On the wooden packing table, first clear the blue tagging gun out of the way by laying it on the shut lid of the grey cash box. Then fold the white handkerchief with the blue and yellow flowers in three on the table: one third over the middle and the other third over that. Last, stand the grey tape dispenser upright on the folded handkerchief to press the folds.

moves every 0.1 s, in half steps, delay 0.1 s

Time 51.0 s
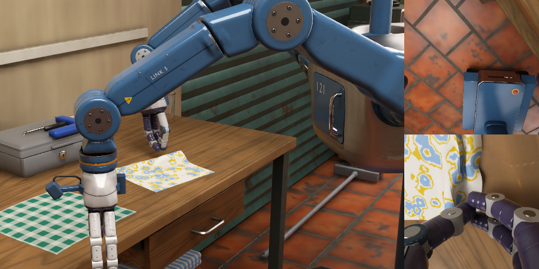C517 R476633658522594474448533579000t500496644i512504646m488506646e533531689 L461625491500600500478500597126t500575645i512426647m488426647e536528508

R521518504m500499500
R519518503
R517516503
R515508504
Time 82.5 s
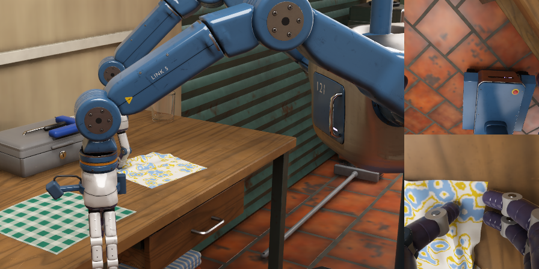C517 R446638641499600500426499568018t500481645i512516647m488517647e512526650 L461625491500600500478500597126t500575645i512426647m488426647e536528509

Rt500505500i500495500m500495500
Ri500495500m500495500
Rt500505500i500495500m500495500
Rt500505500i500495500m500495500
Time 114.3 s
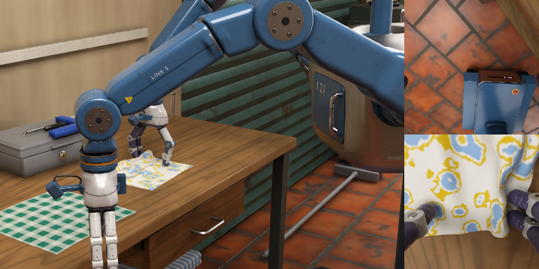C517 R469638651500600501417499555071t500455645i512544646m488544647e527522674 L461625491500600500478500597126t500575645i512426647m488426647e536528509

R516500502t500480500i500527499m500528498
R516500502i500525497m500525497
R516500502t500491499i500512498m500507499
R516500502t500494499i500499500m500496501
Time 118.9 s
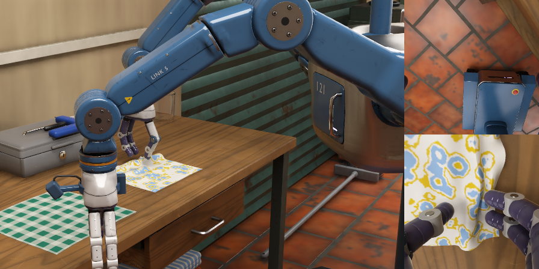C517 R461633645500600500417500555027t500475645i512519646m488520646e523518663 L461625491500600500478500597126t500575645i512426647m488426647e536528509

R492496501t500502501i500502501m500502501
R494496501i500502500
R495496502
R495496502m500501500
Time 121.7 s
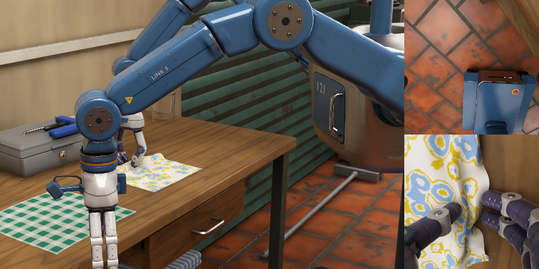C517 R455638644500600500417500556017t500482645i512517646m488517647e516523656 L461625491500600500478500597126t500575645i512426647m488426647e536528509

Rt500504500i500496500m500495500
Rt500504500i500496500m500495500
Rt500504500i500495500m500495500
Rt500504500i500495500m500495500
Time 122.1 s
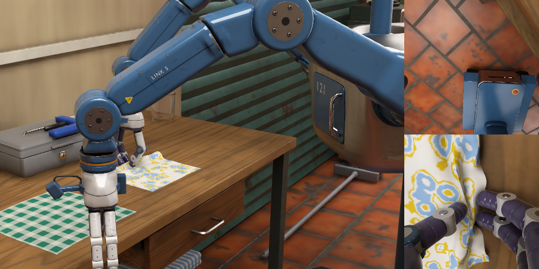C517 R455638644500600500417500556007t500488645i512513646m488511647e516523656 L461625491500600500478500597126t500575645i512426647m488426647e536528509

Rt500504500i500495500m500495500
Rt500504501i500495500m500495500
Rt500504501i500495500m500494500
Rt500505500i500495500m500494499
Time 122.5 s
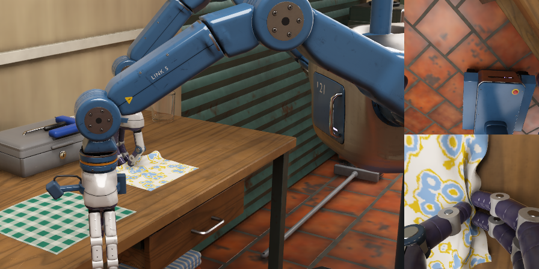C517 R455638644500600500417499556000t500492645i512507647m488507647e516522656 L461625491500600500478500597126t500575645i512426647m488426647e536528509

Rt500500499i500494500
Rt500504498i500497498m500495498
Rt500508497i500494497m500492497
Rt500509497
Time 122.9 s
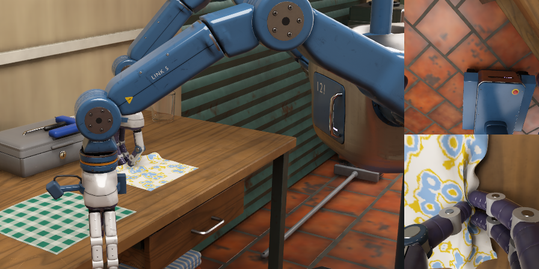C517 R454638644499600500417499556000t500492646i512505648m488505648e516522656 L461625491500600500478500597126t500575645i512426647m488426647e536528509

hold
Rm500492497
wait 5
R512492501506502508500
R517480499513502519500
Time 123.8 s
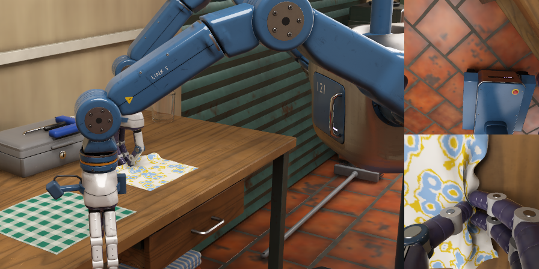C517 R455638644499600501417499556000t500493646i512506647m488505648e516522656 L461625491500600500478500597126t500575645i512426647m488426647e536528509

R522476495518500525500
R525480493518500525500
R529488492518500525500
R530494489517500523500
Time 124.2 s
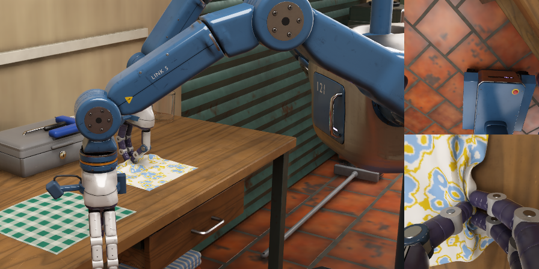C517 R458634642482597513419478554000t500493646i512506648m488505648e522515654 L461625491500600500478500597126t500575645i512426647m488426647e536528509

R535500485516500521500
R538502483513502520500
R537504484510502517500
R529506487507500512500
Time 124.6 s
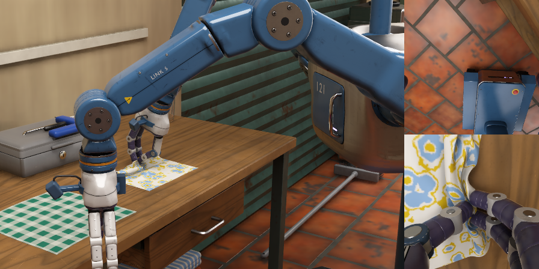C517 R463634638467591523424459551000t500493646i512506648m488505648e524510644 L461625491500600500478500597126t500575645i512426647m488426647e536528509

R519506494
R512504501501500502500
hold
hold
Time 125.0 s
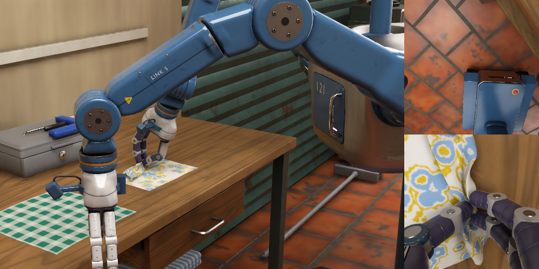C517 R466634636463589526426455550000t500493646i512506648m488505648e525509637 L461625491500600500478500597126t500575645i512426647m488426647e536528509

hold
hold
R510502502495500493500
R513502501489502485500
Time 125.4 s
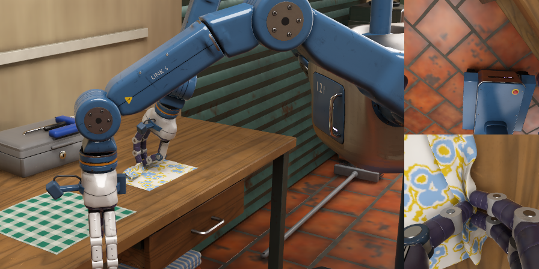C517 R466634636465590524425457550000t500493646i512506648m488505648e525509639 L461625491500600500478500597126t500575645i512426647m488426647e536528508

R513502501487502481500
R513504501489500481500
R513502499491500484500
R513502499490500487500
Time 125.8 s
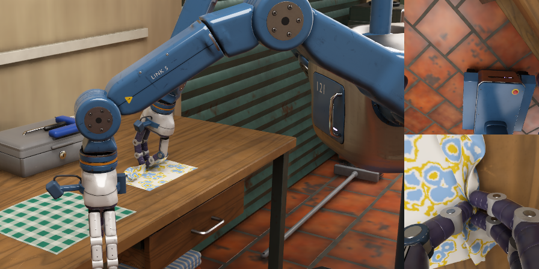C517 R468635635476596517421471553000t500493646i512506648m488505648e525509643 L461625491500600500478500597126t500575645i512426647m488426647e536528508

hold
hold
hold
hold
Rt500506497i500495498m500494497
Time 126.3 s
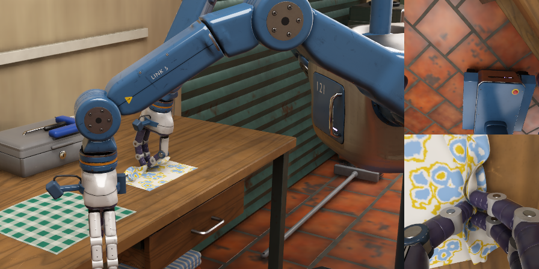C517 R468635634480597513420476554000t500493646i512506648m488505648e525510646 L461625491500600500478500597126t500575645i512426647m488426647e536528508

Rt500499498i500502498m500501498
Rt500492499i500509499m500509499
Rt500489499i500511499m500512499
hold
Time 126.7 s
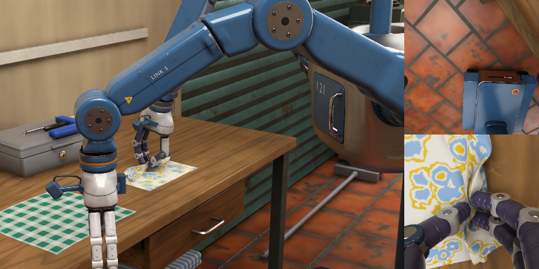C517 R468635634480597513420476554004t500489645i512510646m488509647e525510646 L461625491500600500478500597126t500575645i512426647m488426647e536528508

Rt500495500
Rm500502500
hold
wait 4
R505486511498500495500
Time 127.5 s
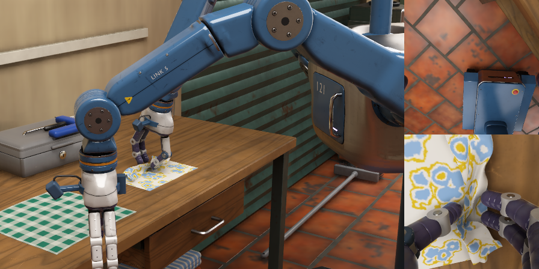C517 R468635634480597514420476554018t500482645i512517646m488517646e525510646 L461625491500600500478500597126t500575645i512426647m488426647e536528509

R499460518492500486500
R496454537486500478500
R498468564482500473500
R501486581482502473500
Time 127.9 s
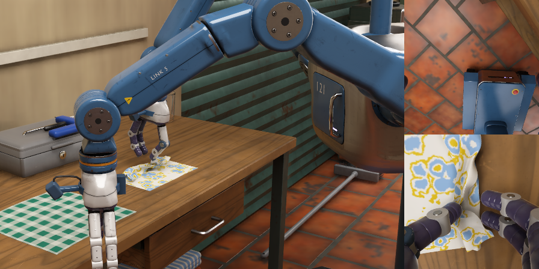C517 R467628639492599506417490555018t500482645i512517646m488517646e529512662 L461625491500600500478500597126t500575645i512426647m488426647e536528508

R503496582485502476500
R506498572488500479500
R505496557493500484500
R504496540497500488500
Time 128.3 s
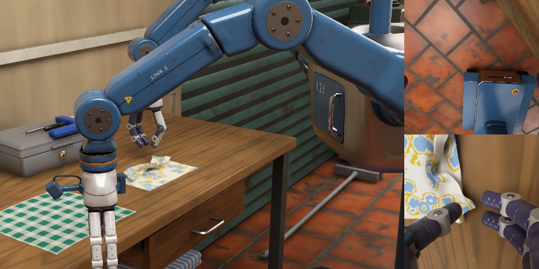C517 R467627654508599493417511555018t500482645i512517646m488517646e530521678 L461625491500600500478500597126t500575645i512426647m488426647e536528508

R507498521
hold
R509498505502502499500
hold
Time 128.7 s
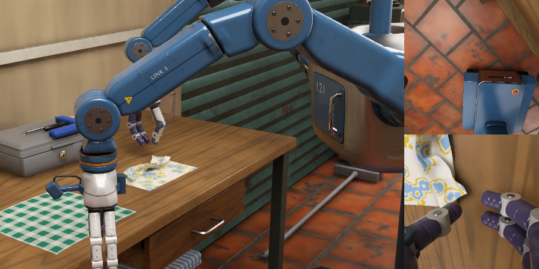C517 R467627657512599492418514555018t500482645i512517646m488517646e529522678 L461625491500600500478500597126t500575645i512426647m488426647e536528508

R507502506498504495500
R506510504489510485500
R507518501484514479500
R506520499483516477500
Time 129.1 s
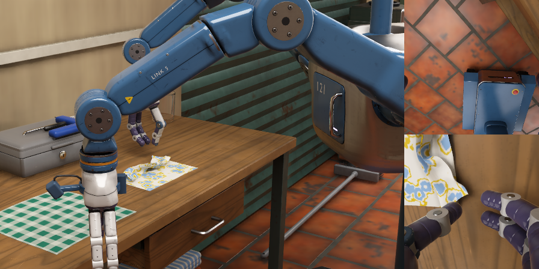C517 R467629657516598488420520557018t500482645i512517646m488517646e527524677 L461625491500600500478500597126t500575645i512426647m488426647e536528508

R508520499484514479500
R511522495483514481500
R515520494486512484500
R516514493493508490500
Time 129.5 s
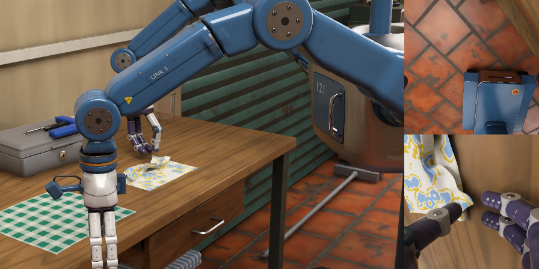C517 R468634655530592473432540561018t500482645i512517646m488517646e520531675 L461625491500600500478500597126t500575645i512426647m488426647e536528509

R520506491
R521500488499502498500
R522498490
R520498491
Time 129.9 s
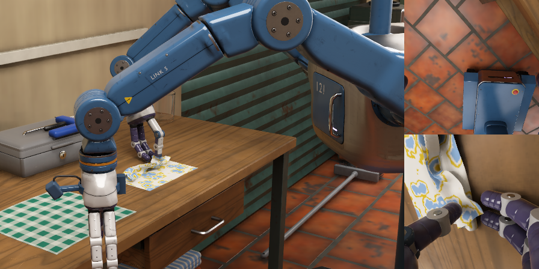C517 R470636652533589469436545562018t500482645i512517646m488517646e519533674 L461625491500600500478500597126t500575645i512426647m488426647e536528508

R515498495500502500500
hold
hold
hold
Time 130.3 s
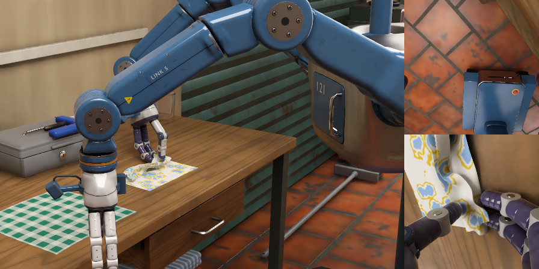C517 R472636650533589468436546562018t500482645i512517646m488517646e520532675 L461625491500600500478500597126t500575645i512426647m488426647e536528509

R510488502503496501500
R513482501504490505500
R516480497506488508500
R518480496509488509500
